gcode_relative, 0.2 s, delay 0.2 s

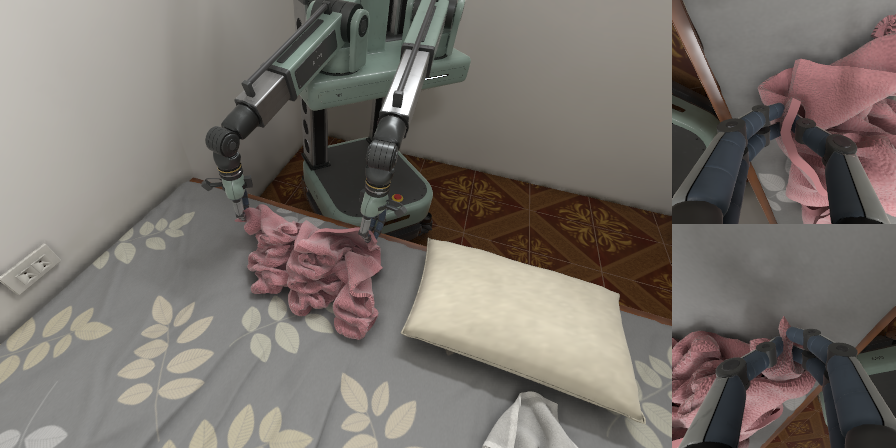R 328 -585 83, 0 0 -100, -97 22 0, 0, tips 0 -6 147, 12 10 148, -12 10 148. L 551 -283 92, 8 -7 -99, 51 -85 10, 0, tips 0 10 147, 12 -6 148, -12 -5 147. Camera 1068 -612 775, -63 28 -73, 39 92 1

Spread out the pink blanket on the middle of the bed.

T1 G91 G1 X-2.2 Y-2.2 Z17.9
T2 G91 G1 X1.9 Y1.9 Z18.8
